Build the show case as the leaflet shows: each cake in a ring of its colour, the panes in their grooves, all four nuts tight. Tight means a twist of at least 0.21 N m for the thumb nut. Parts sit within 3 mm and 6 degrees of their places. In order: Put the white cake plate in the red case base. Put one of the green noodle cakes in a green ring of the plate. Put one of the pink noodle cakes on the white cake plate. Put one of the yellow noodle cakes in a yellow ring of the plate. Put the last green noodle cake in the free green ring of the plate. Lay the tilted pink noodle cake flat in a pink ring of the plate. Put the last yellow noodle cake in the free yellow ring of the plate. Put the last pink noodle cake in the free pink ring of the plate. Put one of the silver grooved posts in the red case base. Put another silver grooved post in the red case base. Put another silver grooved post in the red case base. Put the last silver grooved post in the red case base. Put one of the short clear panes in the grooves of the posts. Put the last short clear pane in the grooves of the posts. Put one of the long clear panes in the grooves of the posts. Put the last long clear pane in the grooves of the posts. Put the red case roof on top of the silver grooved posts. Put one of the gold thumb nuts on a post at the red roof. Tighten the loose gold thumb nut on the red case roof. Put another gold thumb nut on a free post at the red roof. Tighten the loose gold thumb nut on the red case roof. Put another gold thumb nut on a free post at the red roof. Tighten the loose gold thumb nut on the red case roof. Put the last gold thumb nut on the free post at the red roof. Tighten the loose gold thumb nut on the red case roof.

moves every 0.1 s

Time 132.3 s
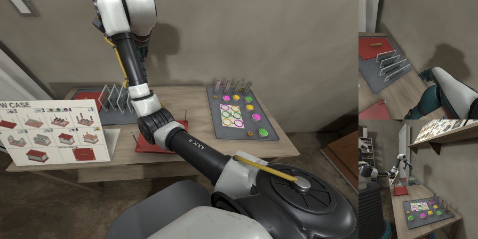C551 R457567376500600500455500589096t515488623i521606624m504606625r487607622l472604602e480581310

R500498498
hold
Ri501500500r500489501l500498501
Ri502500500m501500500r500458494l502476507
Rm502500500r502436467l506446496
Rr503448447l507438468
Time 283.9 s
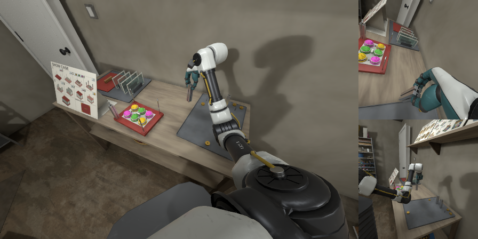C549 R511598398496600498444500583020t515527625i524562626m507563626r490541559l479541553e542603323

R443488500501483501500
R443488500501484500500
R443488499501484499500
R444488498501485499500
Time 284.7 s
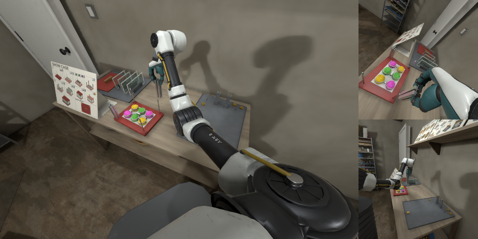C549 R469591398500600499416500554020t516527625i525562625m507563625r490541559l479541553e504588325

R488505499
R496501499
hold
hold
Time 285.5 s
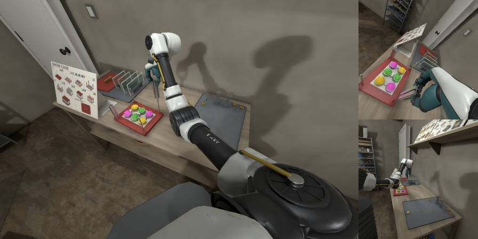C549 R464594399502600499415502552020t516527625i525562625m507563625r490541559l479541553e502588325

R500503499
R500503499
R500504499
R500503499
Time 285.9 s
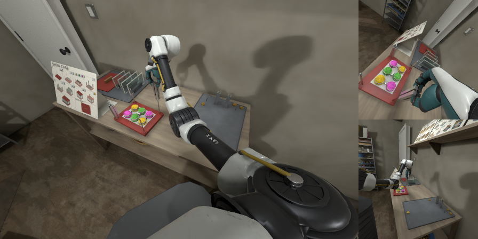C549 R464596399502600499415503553020t516527625i525562625m507563625r490541559l479541553e502589324

R501503499500500501500
R502502499500500502500
R503502499500501503500
R503502499499500502500
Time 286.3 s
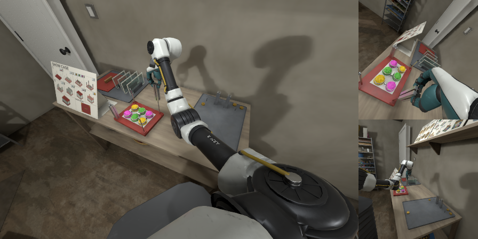C549 R465598399500600499415501553020t516527625i525562625m507563625r490541559l479541553e504591324

R501503499499500501500
R500503499
R499504498
R499503498
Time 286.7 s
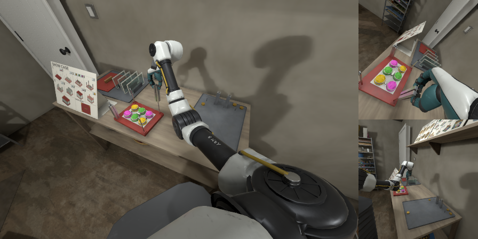C549 R465600399499600498415500553020t516527625i525562625m507563625r490541559l479541553e505592324

R499503498
R499503498
hold
hold
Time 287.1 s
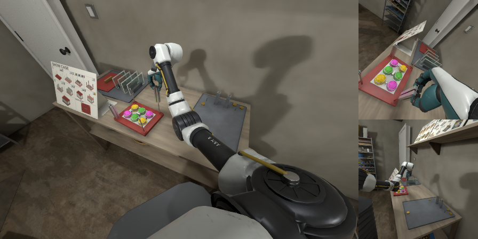C549 R465602399499600498415500553020t516527625i525562625m507563625r490541559l479541553e505593323

R499497499
hold
hold
R498513497501500498500t500510498m500497499
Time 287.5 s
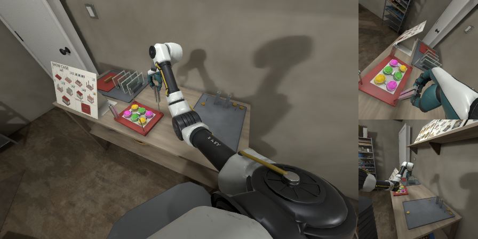C549 R465602399499600498415500553020t516527625i525562625m507563625r490541559l479541553e505593323

R497528497502500497500t501514496i498493498m499495498r499501499
R497541497t501515496i498492498m499494498r499501498l500500499
R498542498t502515496l500501498
R499539498500500501500r500501498
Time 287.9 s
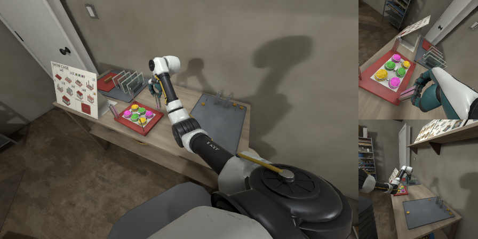C549 R464617399502600499415502553019t515528625i524562626m506563626r490542558l478541552e505600319

R499531498499500502500r500501498
R500520498499500503500
R500512498499500503500
R500507498500500503500
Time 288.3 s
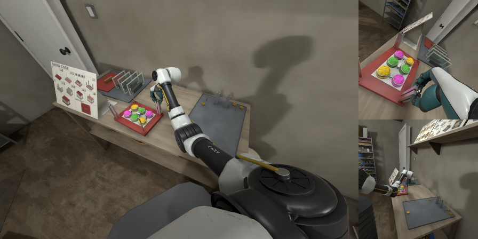C549 R464627399499600498415500553019t515528625i524562626m506563626r490543556l478542551e507604317

R499505498500500503500
R499504499
R499503499500500500500
R499501499501500495500
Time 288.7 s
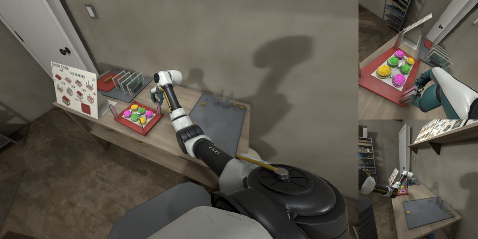C549 R464630399496600497415498553019t515528625i524562626m506563626r490543556l478542551e508605316

R500498499502500492500
R500498498502500493500
hold
hold
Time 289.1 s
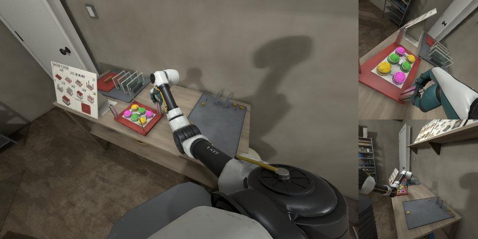C549 R465630399504600500415503553019t515528625i524562626m506563626r490543556l478542551e506604316

hold
R500498499
Rt501511497i499494498m500495498
Rt500504499i500498499m500498499
Rt500499500i500501500m500501500
Rt500497500i500503500m500503500
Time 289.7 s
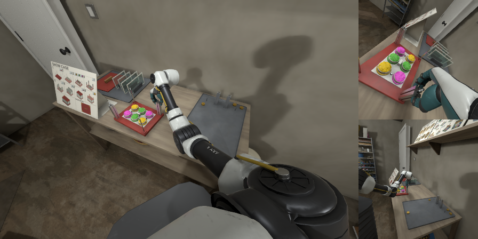C549 R465630399504600500415503553022t515526625i524563626m506564626r490543556l478542551e506604316

Rt500495500i500505500m500505500
Rt500492500i500512500m500510500r500499502l501498502
Rt500496500i500509500m500507500r500498506l500499503
Ri500505500r500499504l501498506
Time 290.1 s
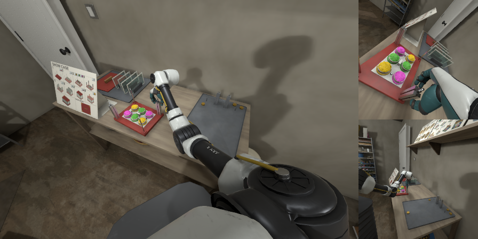C549 R465630399504600500415504553038t515520625i524573626m506573626r490541560l478540554e506604316

Rr500499503l500499505
Rt500501500i500499500r500500502l500500503
R500497499l500500502
R500486498r500500502
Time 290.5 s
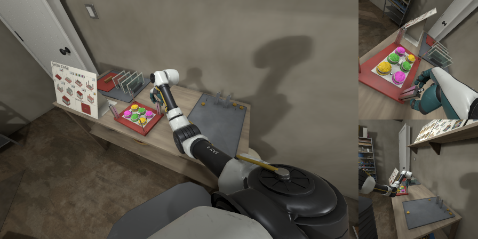C549 R465630399504600499415504553037t515521625i524573626m506573626r490541562l478540558e506604316

R500474498r500500502
R500466499r500500502l501500501
R502465500500501500500t500499500r500500502
R517470502500507500500
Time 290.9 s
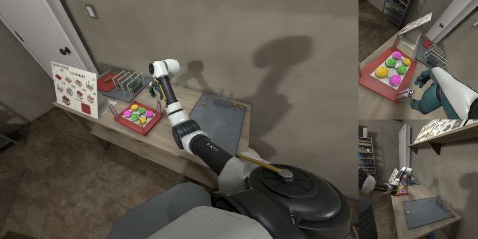C549 R466617399504600500416503554037t515521625i524572626m506573626r490541565l479540559e505600318

R533478504500513499500t500498500i500502500m500502500
R546489506499517499500r500499501
R551496508499518499500t500498500i500503500m500502500
R553502509499518499500
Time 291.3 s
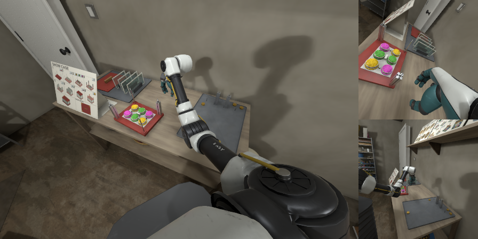C549 R485613402505600498432505573041t515519625i524575626m506575626r490540566l479540559e514603320

R554503510500518499500
R554505510500518499500
R553506509501519499500
R552506509501519500500
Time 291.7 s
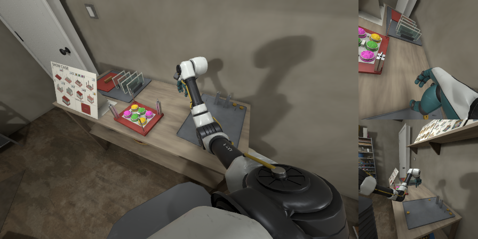C549 R507616407505600497454505588042t515519625i524576626m506575626r490540566l479540559e528606321

R552506509501518500500
R552504509501518500500
R552502510501519501500
R551501510502519501500
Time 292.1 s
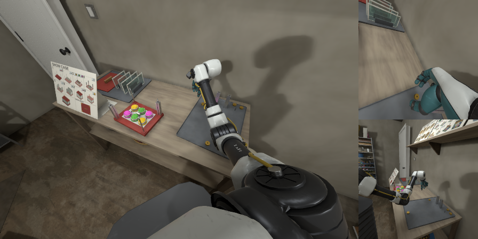C549 R529618412502600497479503598042t515519625i524576626m506575626r490540566l479540559e543607320

R552501510502518501500
R552501509501518500500
R553499508501518500500
R552500508501518500500
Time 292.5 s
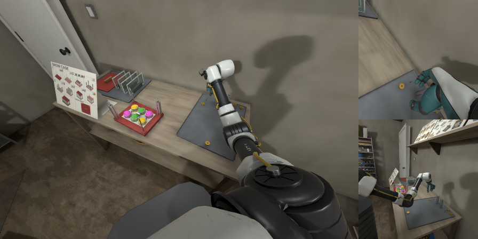C549 R551619416501600498504502600042t515519625i524576626m506575626r490540566l479540559e556604319

R552500509501518500500
R552501509501519500500
R553501508501518500500
R551504506501518500500
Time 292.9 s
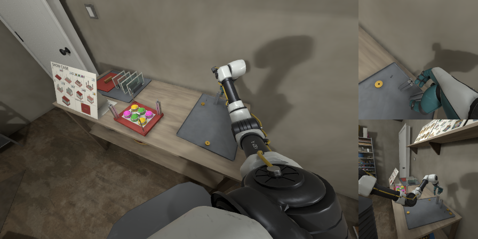C549 R573621420500600499530501595042t515519625i524576626m506575626r490540566l479540559e563599320

R548505506501517499500
R534508504501513499500
R521510502501509499500
R508507500501505499500
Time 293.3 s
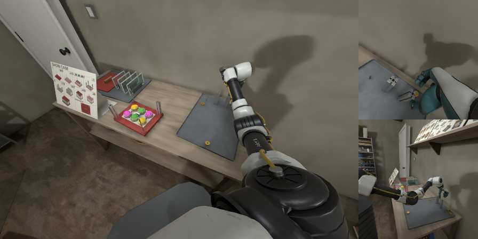C549 R585625422500600499545501589042t515519625i524576626m506575626r490540566l479540559e564595322

hold
R499498498
R499498498500500500500
R500498498
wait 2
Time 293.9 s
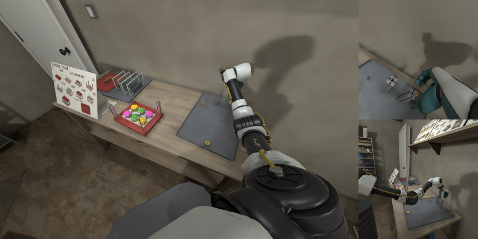C549 R586625422500600500547500588042t515519625i524576626m506575626r490540566l479540559e564595322

R500507498t500505499i500497499m500498499
R501516498t500507499i499496499m500497499r500500498l500500498
R500521499t500502500i500499500m500499500r500501500l500499500
R500518499501500500500t500504500i500498500m500498500r500501499l500500499
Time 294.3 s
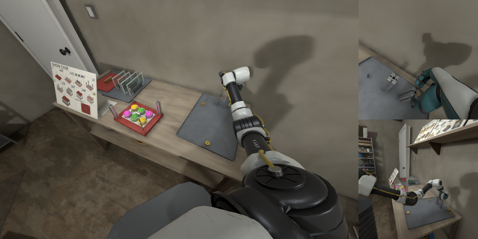C549 R586630422500600500547500588035t515523624i524573625m506573625r490540565l479540558e563597321

R499510499t500500501i500497500m500497500r500500501l500500501
Rt500503500i500498500m500498500
Rt500499500i500498500m500498500
R499498498t500504499
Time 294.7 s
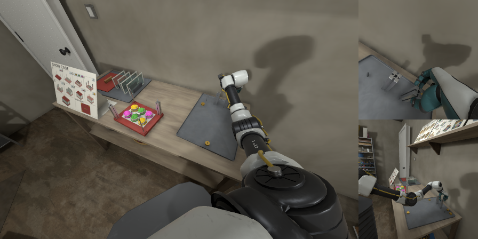C549 R586634422500600500547500588031t515525624i524571625m506571625r490540566l479539559e563598321

Rt500504500i500496500m500496500
Ri500496500m500496500
Rt500503500i500496500m500496500
Rt500504500i500496500m500495500
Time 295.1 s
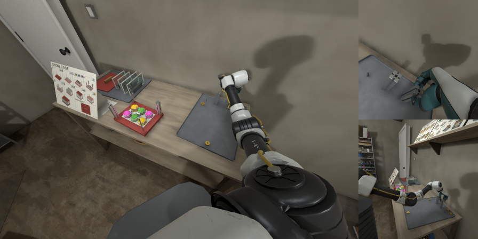C549 R586635422500600500547500588023t515528624i524566625m506567625r490540566l479539559e563598321

Rt500504500i500496500
Rt500499500i500495500m501500500
Rt500504499i500499500m500499500
Rt501507498m500498499r500500497l500500498
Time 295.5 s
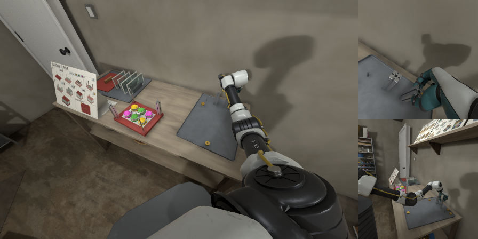C549 R586635422500600500547500588022t515528625i524564626m506565626r490540566l479539559e563598321

hold
Rt501507499i499497499m500496499r500500497l501500497
Rt500506499r500500497
R500492498l501501498
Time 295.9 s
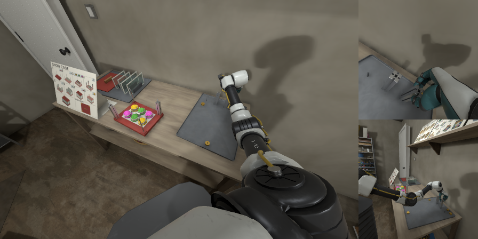C549 R586635422500600500547500588020t515529625i524565625m506564626r490540562l479539556e563598321

R500482497r500501498l500501498
R499472497500499500500
R498468497500498500500
R491473494500496500500r500501498l500500499
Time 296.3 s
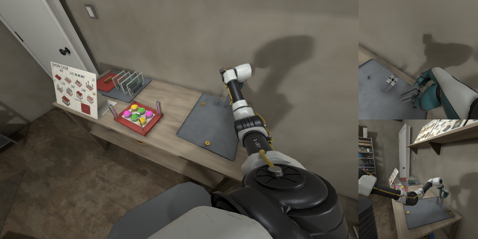C549 R586625422500600500545500589020t515529625i523565625m506564626r490541560l479540554e565596321

R479485488499492499500
R467495484499489498500
R459498485499486499500
R455498490500485500500
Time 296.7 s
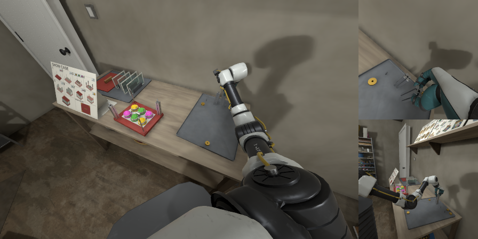C549 R572623417502600500530500596020t515529625i523565625m506564626r490542559l478540554e566600317

R453499496500485501500
R459500500500488502500
R469501501500491502500
R482501500501495501500
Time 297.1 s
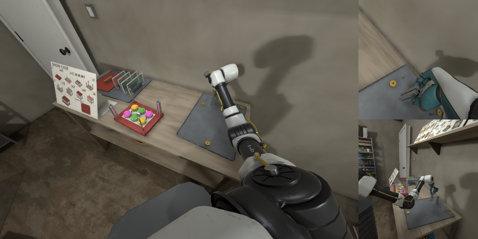C549 R557624417500600500514500599020t515529625i523565625m506564626r490542559l479540554e560604317

R492499499
R498498498500499500500
hold
hold
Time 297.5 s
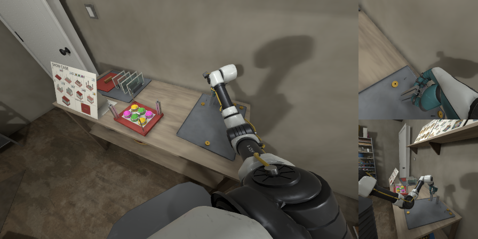C549 R556624417500600500513500599020t515529625i523565625m506564626r490542559l479540554e559604317

R500497499 B499501500
B493505503
B482513509
B469521516
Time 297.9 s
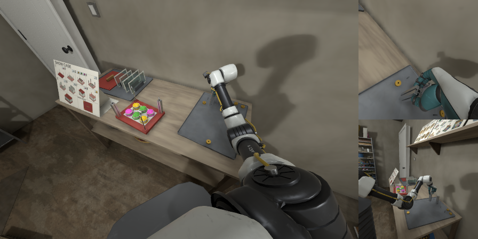C550 R556625416500600500513500599020t515529625i523565625m506564626r490542559l479540554e559604315

B460527520
B455531522
B455531521
B460528520
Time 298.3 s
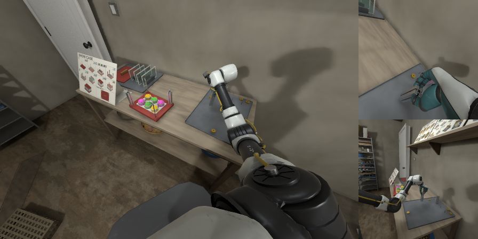C549 R556623417500600501513499599020t515529625i523565625m506564626r490542559l479540554e561605321

B470521515
B481513509
hold
hold
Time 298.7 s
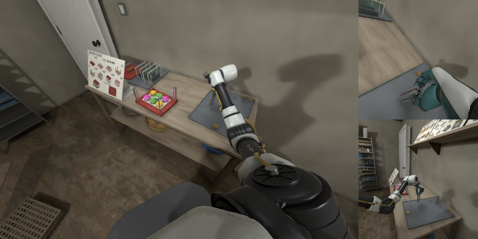C549 R557624418500600500513500599020t515529625i523565625m506564626r490542559l479540554e559604319

hold
hold
hold
hold
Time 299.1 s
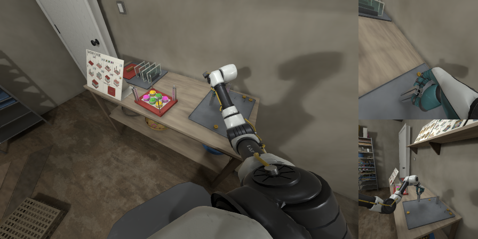C549 R556624417500600500513500599020t515529625i523565625m506564626r490542559l479540554e559604317

hold
hold
hold
hold
